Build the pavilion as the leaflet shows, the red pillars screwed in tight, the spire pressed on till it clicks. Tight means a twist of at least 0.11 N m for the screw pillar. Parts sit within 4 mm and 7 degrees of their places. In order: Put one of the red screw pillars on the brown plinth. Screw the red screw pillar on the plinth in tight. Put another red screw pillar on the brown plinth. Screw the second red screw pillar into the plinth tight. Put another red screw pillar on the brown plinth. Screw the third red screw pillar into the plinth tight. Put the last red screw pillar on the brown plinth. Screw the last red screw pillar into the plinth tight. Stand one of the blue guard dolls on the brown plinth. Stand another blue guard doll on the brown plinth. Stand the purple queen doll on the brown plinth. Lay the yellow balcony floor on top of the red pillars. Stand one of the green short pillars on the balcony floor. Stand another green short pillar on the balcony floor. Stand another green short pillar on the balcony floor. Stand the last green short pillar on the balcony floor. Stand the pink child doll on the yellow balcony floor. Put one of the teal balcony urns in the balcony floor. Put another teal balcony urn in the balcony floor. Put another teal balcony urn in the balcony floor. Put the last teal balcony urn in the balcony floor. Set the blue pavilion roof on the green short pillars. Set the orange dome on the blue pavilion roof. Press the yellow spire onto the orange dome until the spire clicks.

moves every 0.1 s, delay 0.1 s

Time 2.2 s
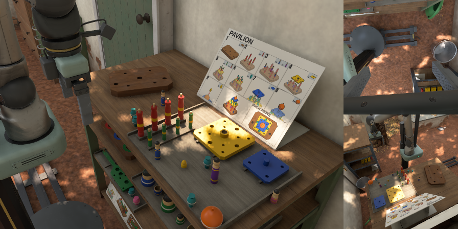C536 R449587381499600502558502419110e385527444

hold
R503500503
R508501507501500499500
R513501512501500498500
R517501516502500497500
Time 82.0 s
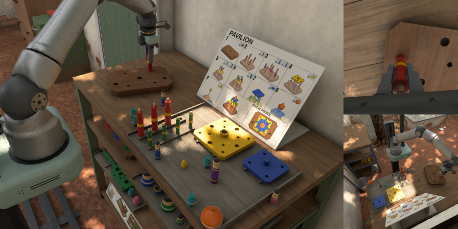C536 R471646561499600502547502411021e437550487

R500501500500505500500
R500501501500507500500
R499501501500509500500
R499501500500510500500
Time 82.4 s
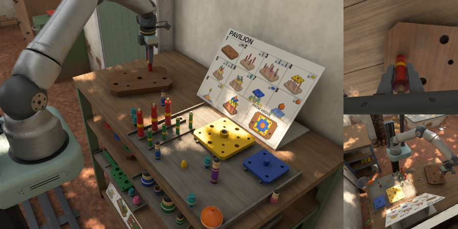C536 R471646561499600502540502408021e436551487

R499501500500510500500
R500501500500508500500
R500501500500506500500
R500501500500504500500
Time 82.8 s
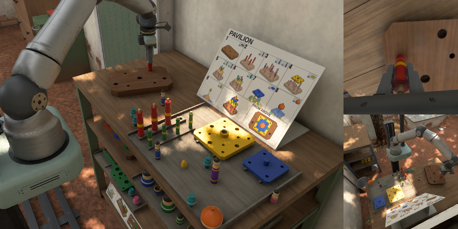C536 R471646561500600502528502404021e435550487

R500501500500503500500
R500500500500503500500
hold
R500500500500502500500
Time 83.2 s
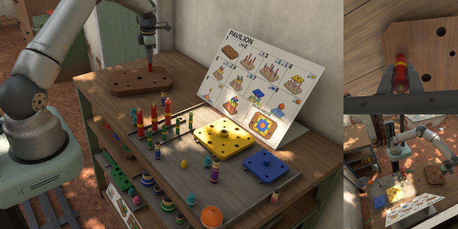C536 R471646561500600502525502403021e435550487

hold
hold
R501501500500501500500
R501501500500502500500
hold
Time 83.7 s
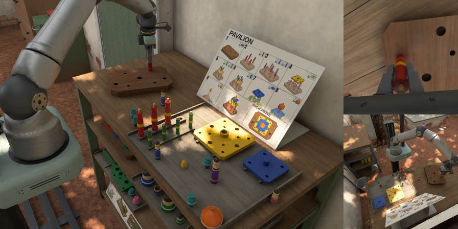C536 R471646561500600502523502403021e435551487

R500501500500502500500
hold
hold
hold
R501501500500502500500
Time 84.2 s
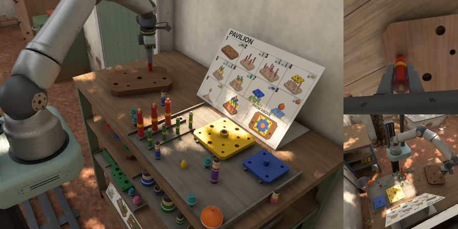C536 R471646561500600502522502402021e435551487

R501500500
R500500500
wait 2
R500500500500502500500
hold
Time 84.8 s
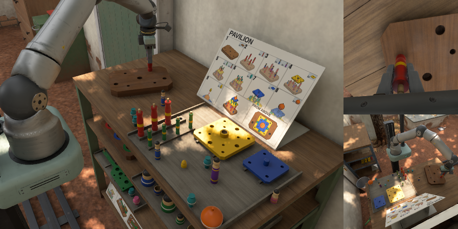C536 R471646561500600502521502402021e435550487

R500500500500502500500
R500500500500502500500
hold
hold
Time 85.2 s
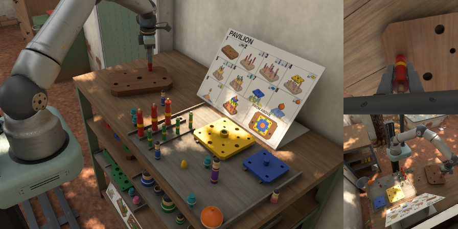C536 R471646561500600502519502402021e435551488

R500500500500501500521
hold
hold
hold
hold
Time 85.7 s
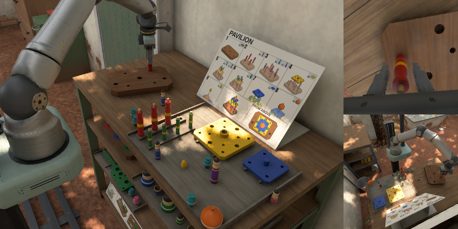C536 R471646561500600502518502402042e435551488

hold
R500494500500498500500
R500487500500496500500
R500478500500494500500
R499471500500492500500
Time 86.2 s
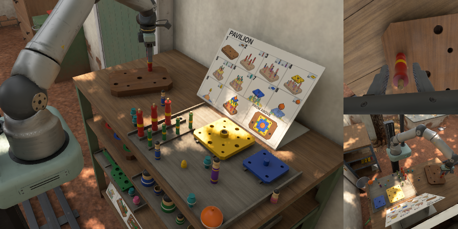C536 R471642561500600502522502402042e435549487

R500464500500488500500
R501460498500486500500
R501466492500484500500
R502476485500482500500
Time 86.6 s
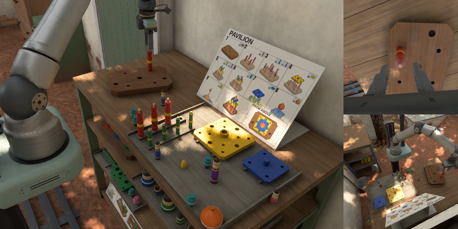C536 R471626561500600502540502408042e434544483

R504486479499482500500
R506493477499482500500
R506499476500482500500
R506501475500481500500
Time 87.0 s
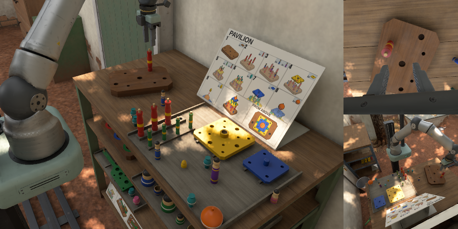C536 R474621552499600501564501423042e435536475

R506500475500481500500
R507500476500482501500
R507500475500482500500
R507500475499482500500
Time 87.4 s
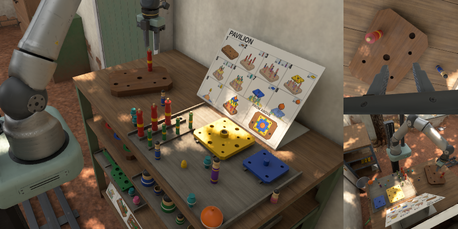C536 R477621541499600501583502444042e437530467

R506499475499482500500
R506500475500482500500
R505499474500482500500
R505499474500482500500
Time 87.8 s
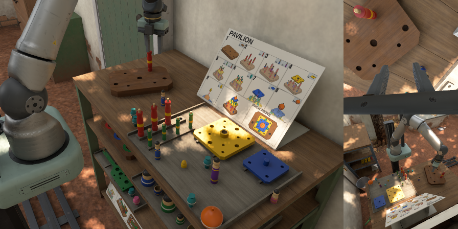C536 R480621530499600501595502469042e439525460

R505501475500482500500
R507501475500482500500
R506502475499481500500
R506502475499482500500
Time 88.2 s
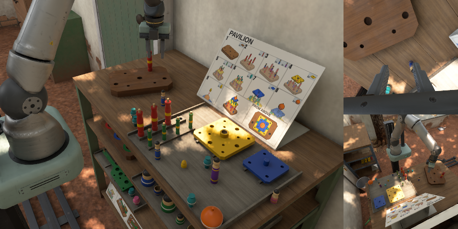C536 R483621518499600500600501497042e439521452

R505501474500482500500
R506501474500482500500
R506501474500482500500
R506500475500482501500
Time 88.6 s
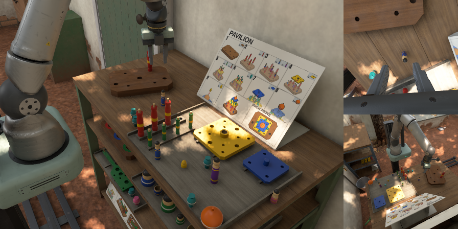C536 R485622507499600500597501525042e440518445

R505500474500482500500
R505500475500481500500
R505500476499481500500
R505501475499482500500
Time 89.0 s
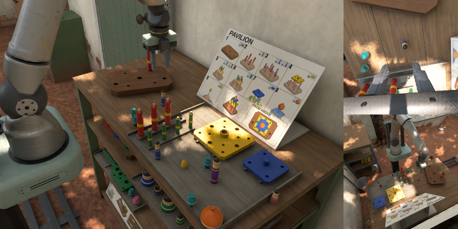C536 R488622496498600499586502551042e439515438

R504501475500482500500
R504502475500482500500
R505502475500482500500
R506502475500482500500
